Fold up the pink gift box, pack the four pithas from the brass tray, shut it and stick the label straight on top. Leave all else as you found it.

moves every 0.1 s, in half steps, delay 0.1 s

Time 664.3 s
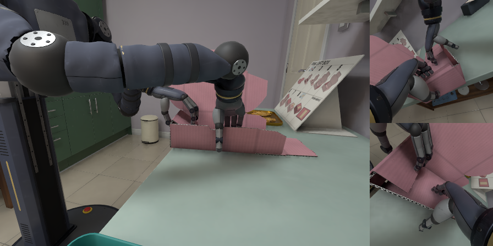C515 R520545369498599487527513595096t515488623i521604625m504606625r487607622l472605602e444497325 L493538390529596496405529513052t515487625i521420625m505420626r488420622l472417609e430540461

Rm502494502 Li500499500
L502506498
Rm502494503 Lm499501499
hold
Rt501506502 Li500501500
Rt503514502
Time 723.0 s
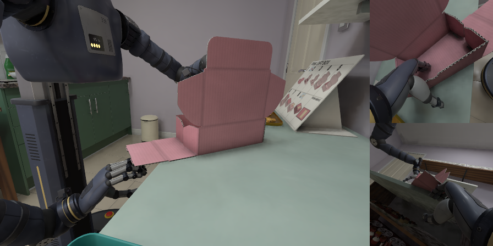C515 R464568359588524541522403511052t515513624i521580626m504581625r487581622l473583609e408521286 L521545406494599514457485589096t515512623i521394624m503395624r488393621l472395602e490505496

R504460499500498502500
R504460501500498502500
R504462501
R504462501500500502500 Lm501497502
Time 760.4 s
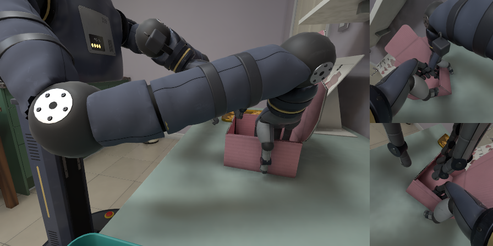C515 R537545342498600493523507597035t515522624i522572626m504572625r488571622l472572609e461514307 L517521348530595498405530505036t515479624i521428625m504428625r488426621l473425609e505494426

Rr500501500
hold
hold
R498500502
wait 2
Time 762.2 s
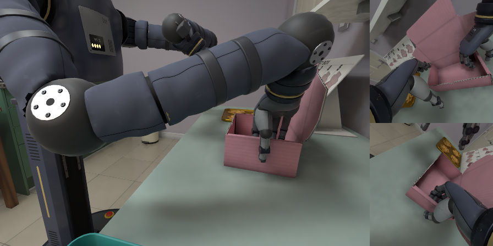C515 R535538342498600493523507597036t515521624i522572626m504572625r488573622l472575609e461513306 L525513385522598499402522500096t515512623i521395625m504394626r488393622l472396602e515470459

R494438499e513484497 L529490586500492510500
R490444498 L529494586500494510500e474490595
R489444492502502500500 L532494584500494508500
R487458475504510499500 L532494584500494508500
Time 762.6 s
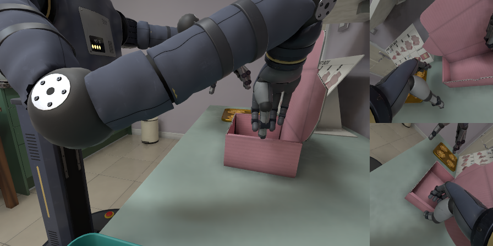C515 R533525342499600493523507597036t515521624i522572626m504572625r488573622l472575609e463510305 L531511404515599500401515494096t515512623i521396625m504394626r488393622l472396602e511465480

R482474459507518497500 L530496582500494510500e459492581
R478484447507522497500 L530500584500492510500
R478484440507522497500 L534504583500492508500
R477486442507522497500 L534510581501494506500
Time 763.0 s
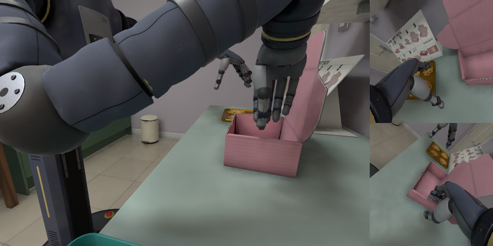C515 R529519333500600498537502593036t515521624i522572626m504572625r488573622l472575609e459509299 L538511422507600500401507489096t515512623i521396625m504394626r488393622l472396602e503464498

R477486444507522497500 L537512579499494504500
R477484442509522498500 L537516579499492504500
R479482443507522497500 L535520579499492504500
R480486449507520497500 L530518572499492504500
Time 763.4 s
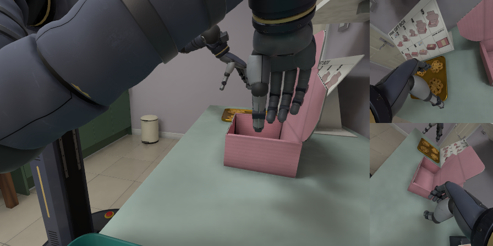C515 R524515320503600503552496585036t515521624i522572626m504572625r488573622l472575609e449511292 L546514439503600500401503484096t515512623i521396625m504394626r488393622l472396602e493465511

R480490457505516497500 L528516561499494504500
R485494466504512499500 L521512545500496502500
R491496476502508498500 L514510531500496500500
R495498487502506500500 L507504516
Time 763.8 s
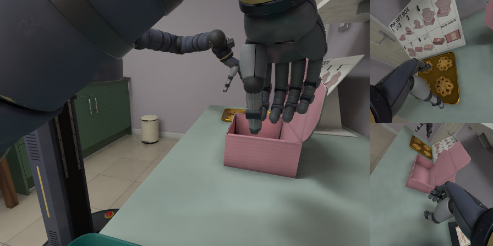C515 R521513312505600507561491579036t515521624i522572626m504572625r488573622l472575609e442512288 L551517451501600500402500480096t515512623i521396625m504394626r488393622l472396602e486466517

hold
R500500500500500500500 L500500500
hold
L500502500
L500512502500498500500
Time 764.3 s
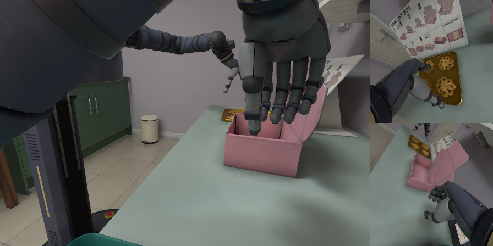C515 R520513311505600507562491578036t515521624i522572626m504572625r488573622l472575609e441512287 L552518453501600500402501480096t515512623i521396625m504394626r488393622l472396602e485466518

L500524502500494500500
L501538504500492500500
L505546505500490500500
L505552507500488500500
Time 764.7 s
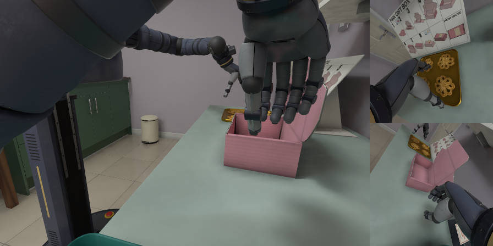C515 R520513311505600507562491578036t515521624i522572626m504572625r488573622l472575609e441512287 L552524453501600500403501475096t515512623i521396625m504394626r488393622l472396602e486468517

L504552509500488500500e508512491
L502552509500490498500
L503552505500492498500
L502548502
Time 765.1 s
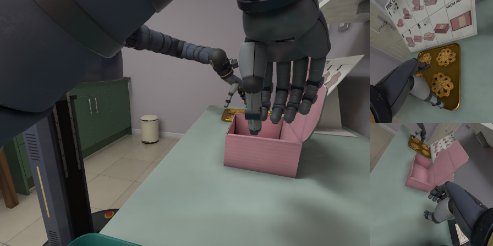C515 R520513311506600507562491578036t515521624i522572626m504572625r488573622l472575609e441512287 L553535455501600500406501467096t515512623i521396625m504394626r488393622l472396602e487471515

L500540500
L500530500
L498522502
L498516500
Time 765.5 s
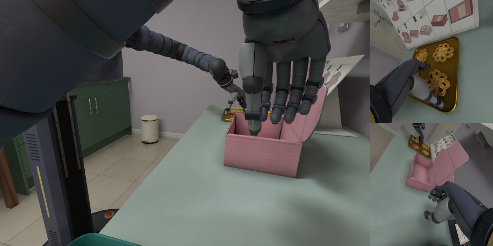C515 R520513311505600507562491578036t515521624i522572626m504572625r488573622l472575609e441512287 L554544455501600500406501466096t515512623i521396625m504394626r488393622l472396602e488475514

L498514500
L500510500
L502506500
hold
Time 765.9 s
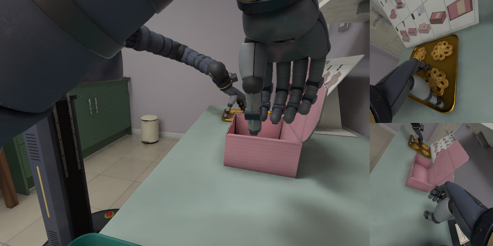C515 R520513311505600507562491578036t515521624i522572626m504572625r488573622l472575609e441512287 L553546455501600500406501466096t515512623i521396625m504394626r488393622l472396602e488476514

hold
L500500500
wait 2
L500504500
L502508500
L502508500
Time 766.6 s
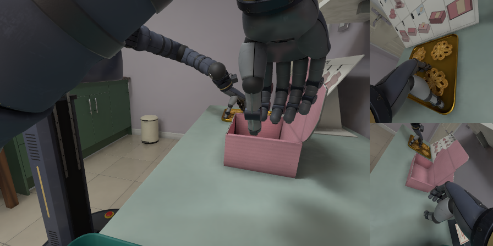C515 R520513311505600507562491578036t515521624i522572626m504572625r488573622l472575609e441512287 L554547455502600500406502466096t515512623i521396625m504394625r488393622l472396602e489476513

hold
hold
L498504500t500496501i500504500m500504500r500504500l500503502
Li500505500m500505500r500505500
Lt500496501i500503500l500504502
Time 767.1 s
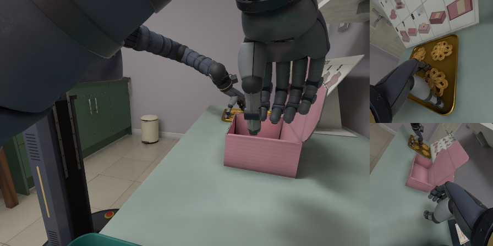C515 R520513311506600507562491578036t515521624i522572626m504572625r488573622l472575609e441512287 L554547455502600500406502466096t515512623i521398625m504394625r488394622l472396603e489477513

L498502502t500492501i500499499m500506500r500504500l500504502
Lm500506501r500505500
Lt500493500m500506500l500501500
Lt500494500i500492498m500505500r500505500l500501500
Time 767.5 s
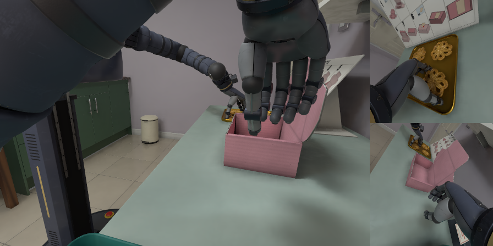C515 R520513311505600507562491578036t515521624i522572626m504572625r488573622l472575609e441512287 L554547455502600500406502466088t515505624i521404627m504400625r488400622l472401605e489476513

Lt500494500m500505500r500505500
Lt500493500m500506500l501506503
Lt500495501i500498500m500501501r499500500l500502501
Lt500492501i500502500m500502500
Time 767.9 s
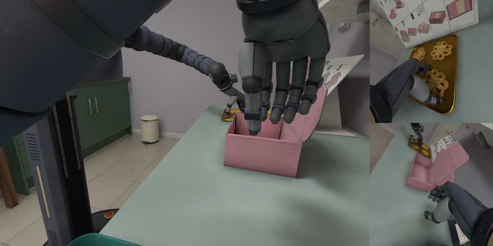C515 R520513311505600507562491578036t515521624i522572626m504572625r488573622l472575609e441512287 L554547455502600500406502466087t515502624i521397625m504404625r488406622l472403606e489476513

Lt500493501i500502501r500499500
Lt500492501i500502501m500504500r500501500l500499499
L502502502
L502500502
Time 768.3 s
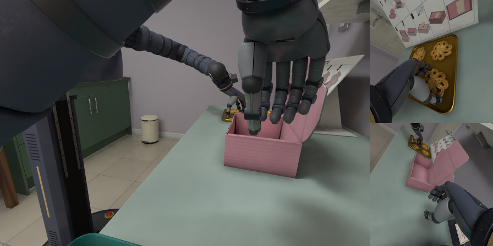C515 R520513311506600507562491578036t515521624i522572626m504572625r488573622l472575609e441512287 L553547455501600500406501466085t515501624i521399626m504403625r487406622l473408608e489476513

L502496502
L500494500
L500492498
L500490498
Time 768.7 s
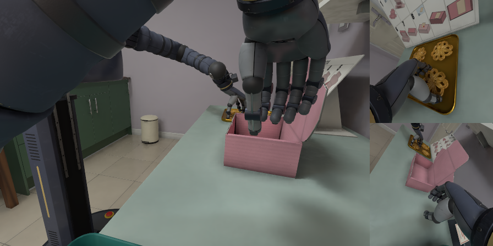C515 R520513311505600507562491578036t515521624i522572626m504572625r488573622l472575609e441512287 L554546455501600500406501466083t515499625i521400626m503402625r487406622l473409608e488476514

L500490500
L500490500
hold
hold
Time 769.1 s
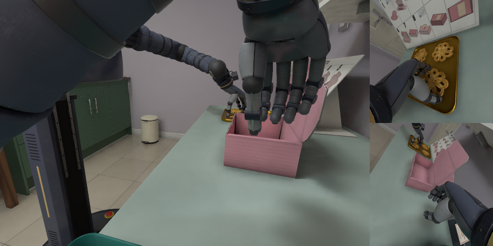C515 R520513311505600507562491578036t515521624i522572626m504572625r488573622l472575609e441512287 L554544455501600500406501466083t515499625i521400626m503402625r487406622l473409608e488476514

Lt499495500m501506500
hold
L498496500
L498482498500502500500e502486502
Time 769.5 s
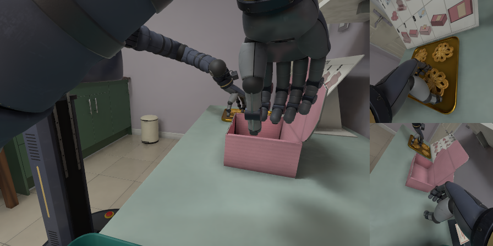C515 R520513311505600507562491578036t515521624i522572626m504572625r488573622l472575609e441512287 L554544455501600500406501466083t515499624i521400626m504403625r487406622l473409608e488475514

L497466493500504500500
L497448487500506500500
L494436478500508500500
L496444462500512500500
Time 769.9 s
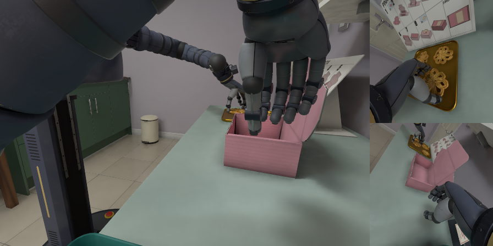C515 R520513311505600507562491578036t515521624i522572626m504572625r488573622l472575609e441512287 L553537453502600500405501469083t515500624i521400626m504403625r487406622l473409608e488472514

L499458447502514500500
L500470433502516502500
L500476422500518502500e536492465
L500478420500520500500
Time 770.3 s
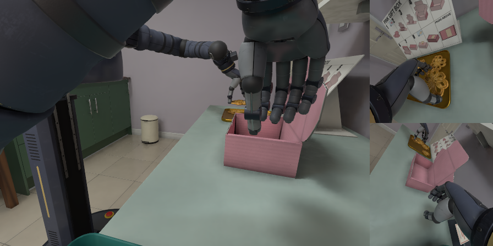C515 R520513311505600507562491578036t515521624i522572626m504572625r488573622l472575609e441512287 L552527443501600500402501479083t515500624i521400626m504403625r487406622l473409608e493470510

L498478420500518500500
L498482420500518500500
L500482418498520500500
L496484420498518500500e533492450
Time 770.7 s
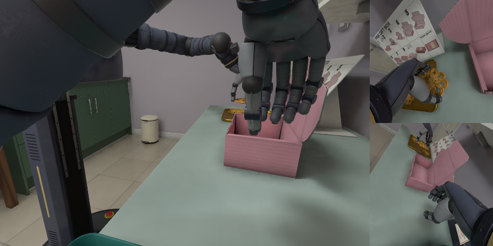C515 R520513311505600507562491578036t515521624i522572626m504572625r488573622l472575609e441512287 L552523425501600500400501493083t515499624i521400626m504403625r487406622l473409608e501470500

L492488421500518500500
L486494420500518498500
L484500419498518498500
L482504419498516500500
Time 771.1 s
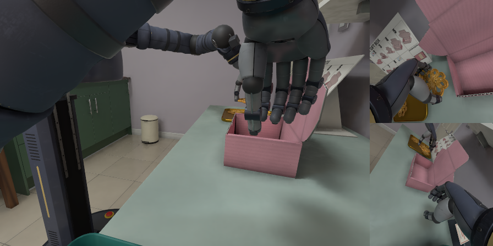C515 R520513311505600507562491578036t515521624i522572626m504572625r488573622l472575609e441512287 L550520407501600500400501507083t515499624i521400626m504403625r487406622l473408608e508469489

L480502420500516500500e523500439
L478500420500518500500
L478500420500518500500
L478500420500516500500
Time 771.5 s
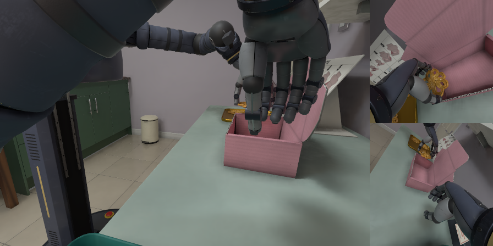C515 R520513311505600507562491578036t515521624i522572626m504572625r488573622l472575609e441512287 L546521390501600500402501520083t515499624i521400626m504403625r487406622l473408608e513470476

L479500422500516500500e513498437
L479504422498514500500
L479508422498512500500
L482510429
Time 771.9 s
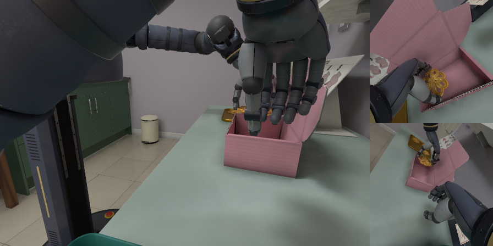C515 R520513311505600507562491578036t515521624i522572626m504572625r488573622l472575609e441512287 L541521372501600500405501531083t515499624i521400626m504403625r487406622l473408608e515471462

L486510440e500502441
L491510455
L494508470
R500502502 L497504487
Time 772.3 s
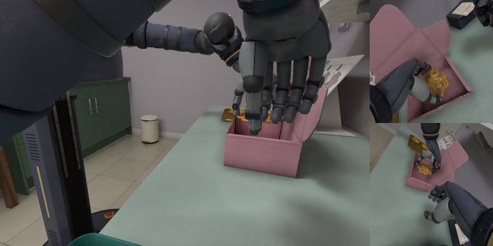C515 R520513310506600507562491578036t515521624i522572626m504572625r488573622l472575609e441511287 L538523359501600500406501534083t515499624i521400626m504403625r487406622l473408608e515472449

L499500496
L500498500
hold
hold
hold
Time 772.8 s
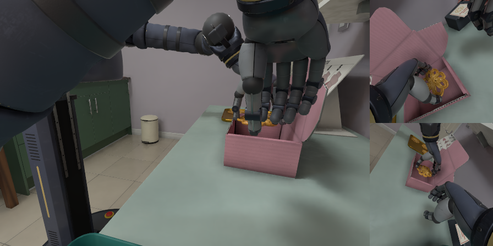C515 R520513311505600507562491578036t515521624i522572626m504572625r488573622l472575609e441512287 L537524357501600499406501534083t515499624i521400626m504403625r487406622l473407608e515472447

L502510500
L504524501t501495501
L506538499
L506548499502498500500
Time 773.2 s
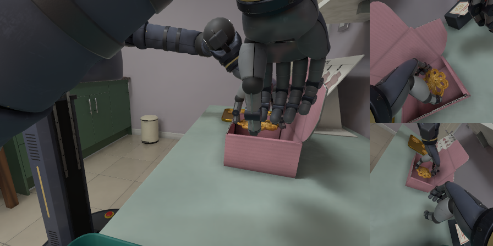C515 R520513311505600507562491578036t515521624i522572626m504572625r488573622l472575609e441512287 L538527357501600499406501534083t515500624i521400626m504403625r487406622l473407608e515474447

L502552500
L500552502500500500500e496522499
L500546502
L500540502
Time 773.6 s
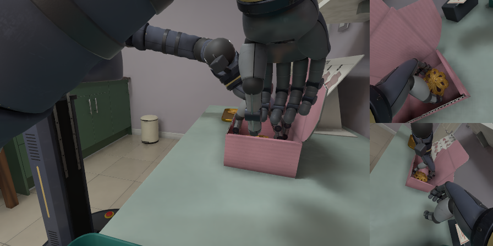C515 R520513311505600507562491578036t515521624i522572626m504572625r488573622l472575609e441512287 L538539357501600500406501533083t516500625i521400626m504403625r487406622l473407608e514479446

L500530500
L498522500
L500516500
L500514500t499495500
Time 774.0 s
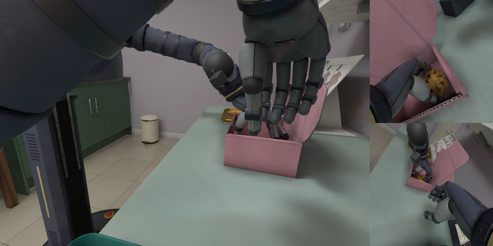C515 R520513311505600507562491578036t515521624i522572626m504572625r488573622l472575609e441512287 L538545357501600500406501533083t516500625i521400626m504403625r487406622l473407608e513483446

L500510500
L500508500
hold
hold
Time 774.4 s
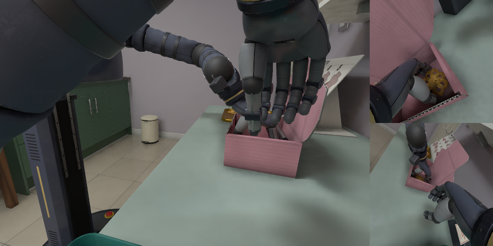C515 R520513311505600507562491578036t515521624i522572626m504572625r488573622l472575609e441512287 L539547357501600500406501533083t516500624i521400626m504403625r487406622l473407608e512484446

hold
Lt500497500m500503500l500499500
Lt500501500m500501500l500501500
Lt500502500i500498500m500498500r500498500l500499499
L500496502t500503500m500497500r500497500l500497499
L500490500t500503500m500496500r500495500l500495498
